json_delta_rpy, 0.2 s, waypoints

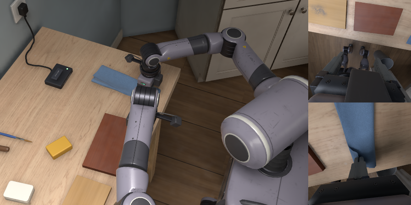R 486 -309 30, 0 -1 -100, -9 -100 1, 3. L 403 -11 190, 0 0 -100, 0 -100 0, 94. Camera 217 584 1215, 16 -58 -80, -94 -34 6

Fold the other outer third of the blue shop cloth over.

{"right": {"position": {"x": -5.6, "y": -6.7, "z": -7.0}, "rotation": {"roll": 0.2, "pitch": 0.6, "yaw": 1.1}, "grip": 0.06}, "left": {"position": {"x": 0.1, "y": -0.1, "z": -0.2}}}
